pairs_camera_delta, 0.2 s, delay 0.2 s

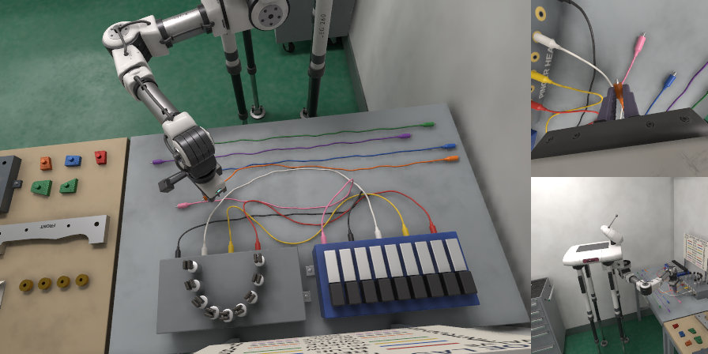R -150 45 806, -4 47 88, -69 -65 32, 13. Base. Camera 824, -6 -39 -92

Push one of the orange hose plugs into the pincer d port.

position x=+48 y=+33 z=-15 rotation rx=-1.8 ry=-9.5 rz=-23.4 grip=-13 | base forward=+0 left=+0 turn_left=+0.0
